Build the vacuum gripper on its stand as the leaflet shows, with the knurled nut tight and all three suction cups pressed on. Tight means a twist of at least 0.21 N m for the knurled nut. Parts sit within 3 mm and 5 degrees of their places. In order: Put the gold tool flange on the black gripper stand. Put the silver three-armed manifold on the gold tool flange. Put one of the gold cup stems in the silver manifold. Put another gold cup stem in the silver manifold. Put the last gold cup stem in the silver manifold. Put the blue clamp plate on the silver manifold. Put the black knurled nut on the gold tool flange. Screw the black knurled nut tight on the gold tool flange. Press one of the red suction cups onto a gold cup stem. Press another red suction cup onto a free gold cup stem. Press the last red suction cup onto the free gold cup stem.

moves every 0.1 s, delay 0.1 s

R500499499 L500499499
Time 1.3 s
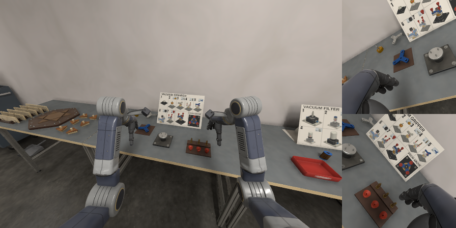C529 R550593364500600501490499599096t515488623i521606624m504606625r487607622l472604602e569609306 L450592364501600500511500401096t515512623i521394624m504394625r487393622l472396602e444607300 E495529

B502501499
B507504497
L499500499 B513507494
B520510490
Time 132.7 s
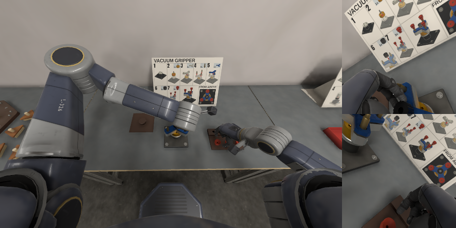C552 R558633314500600501460499592027t515518624i515576626m506544574r490540566l478539559e621578232 L504614326500600500517500401023t515473624i524435625m506435624r490459561l479460555e437542317 E500552

L499501499500548500500t502473490i497515495m500511495l500499498e449498486
L499501499500548500500t501474491m500511496r500499497l500499498e451500483
L499500499500544500500t501475491i498514495m500510496l500499498e458501483
L499500498500539500500l500499498e471495484
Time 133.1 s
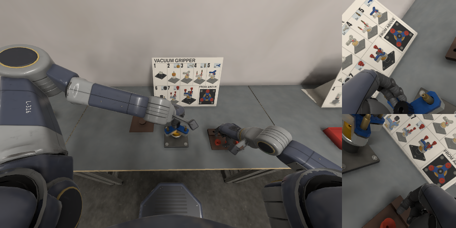C552 R558634314500600501460499592027t515518624i515576626m506544574r490540566l478539559e622579232 L504614326500600500441499419023t516473624i524435625m506435625r490459558l479459552e413540309 E500552

L499500498499536499500t501476492i498514496r499499498e480493487
L499500499499533499500
L499500499500531499500r499499499
L499500499500530499500r500499499e487533500
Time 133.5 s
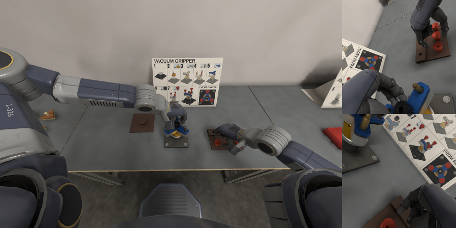C552 R558634314500600501460499592027t515518624i515576626m506544574r490540566l478539559e622579232 L504615325500600499412499453023t515472624i525435626m506435625r490458556l478458551e407539305 E500552

L500500499500533500500t502477492e488558504
L499500499500536500500e498568506
L499501499500540500500e511551509
L499501498500544501500t501478493i497513496m500510497
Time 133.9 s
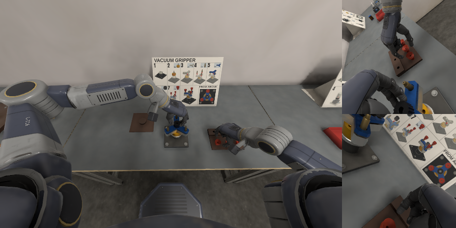C552 R559633314500600501460499592027t515518624i515576626m506544574r490540566l478539559e622578232 L504614325500600499400500502023t516472624i525435626m506435625r490457556l478458551e403559306 E500552

L499500498500544501500
L500501499500540500500e531508514
L499501499500535500500e530501513
L499501499501533500500e530499512
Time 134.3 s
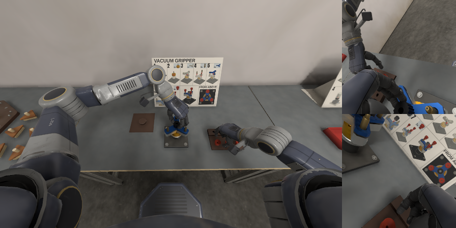C552 R558634314500600501460499592027t515518624i515576626m506544574r490540566l478539559e622579232 L503615325500600499420500560023t516473624i524435626m506435625r490457556l478458551e414569312 E500552

L499500499501532501500e532497511
L499500498500532501500e532491510
L499500498500527501500e527491507
L499500498501515500500e516495504
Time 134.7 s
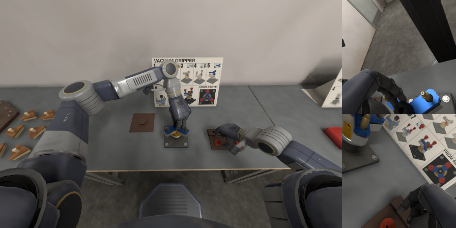C552 R558634314500600501460499592027t515518624i515576626m506544574r490540566l478539559e621578232 L503614325500600499457500590023t517473624i523435626m506436625r490457556l478458551e426567317 E500552

L498500498501505500500t497478493m500507497
hold
hold
Lt497486496i499507498m500504498
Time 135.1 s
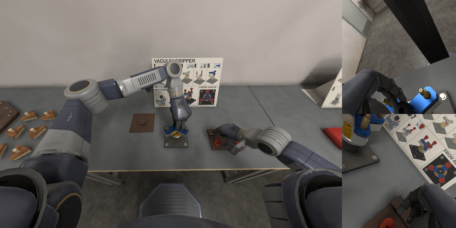C552 R558634314500600501460499592027t515518624i515576626m506544574r490540566l478539559e621579232 L503615325500600500464500593023t518473624i523435626m506436625r490457556l478458551e430566318 E500552

Lt500498500i500501500m500501500
Lt500501500i500499500m500499500
Lt500502500i500497500m500497500
Lt500503500i500496500m500496500
Lt500504500i500494500m500494500r500501501l500501501
Lt498503500r500501502
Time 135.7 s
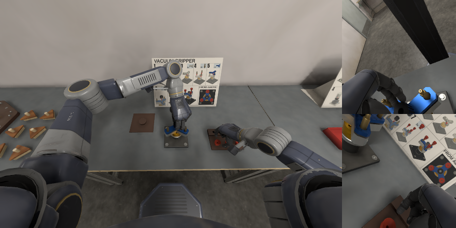C552 R558634314500600501460499592027t515518624i515576626m506544574r490540566l478539559e622579232 L503615325499600500465500594029t518477625i523432626m506433625r490457556l478458551e430566318 E500552

Lt498501500r500500505l501502505
Lt497499500r500501504l500501503
Lr500501507l501501506
hold
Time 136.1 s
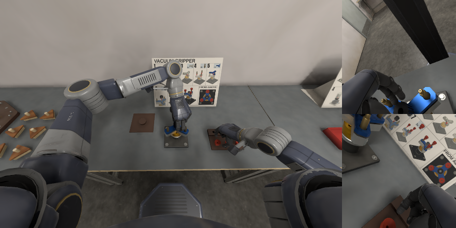C552 R558634314500600501460499592027t515518624i515576626m506544574r490540566l478539559e622579232 L503615325499600500464500593036t516479625i523428626m506429625r490458560l478460555e430566318 E500552

Lr500501505l501501504
Lr500500502l500500502
Ll500500501
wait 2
L499499499500499500500
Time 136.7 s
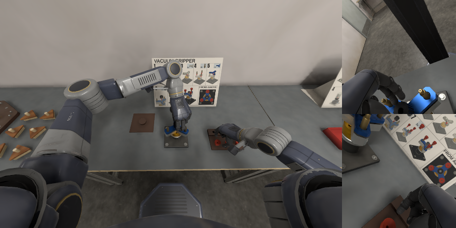C552 R558634314500600501460499592027t515518624i515576626m506544574r490540566l478539559e622579232 L503615325499600500464500593035t515478625i523428626m506429625r490459566l479461559e430566318 E500552

L499498499
L498495499500499500500
L498494499500491500500
L499496499500473500500e475501494
